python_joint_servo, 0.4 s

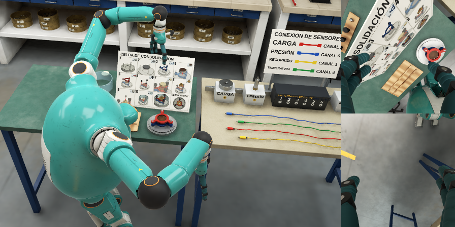R joints 65 111 -54 130 107 -81 -52, 297 -383 162, 0 0 -100, 0 100 0, 126, tips 0 -75 146, 12 74 147, -12 74 147. L joints 112 81 -80 96 -67 102 -45, 432 306 311, 0 1 -100, 6 -100 -1, 97, tips 0 59 145, 12 -55 146, -12 -54 146. Torso joints 485. Base. Camera -185 -1083 1260, 34 67 -66, 91 -42 4
right.servo_j([1.131, 1.930, -0.946, 2.266, 1.871, -1.413, -0.904])
right.gripper.move(0.126)
right.move_thumb(0.000, -0.075, 0.146)
right.move_index(0.012, 0.074, 0.147)
right.move_middle(-0.012, 0.074, 0.147)
left.servo_j([1.962, 1.408, -1.388, 1.682, -1.161, 1.785, -0.781])
left.gripper.move(0.097)
left.move_thumb(0.000, 0.059, 0.145)
left.move_index(0.012, -0.055, 0.146)
left.move_middle(-0.012, -0.054, 0.146)
torso.move(0.485)
base.move(0.000, 0.000, 0.000)

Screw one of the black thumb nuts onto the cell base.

right.servo_j([1.131, 1.930, -0.946, 2.266, 1.871, -1.413, -0.903])
left.servo_j([1.938, 1.489, -1.375, 1.593, -1.201, 1.852, -0.966])
left.gripper.move(0.069)
left.move_thumb(0.000, 0.048, 0.146)
left.move_index(0.012, -0.036, 0.147)
left.move_middle(-0.012, -0.035, 0.146)
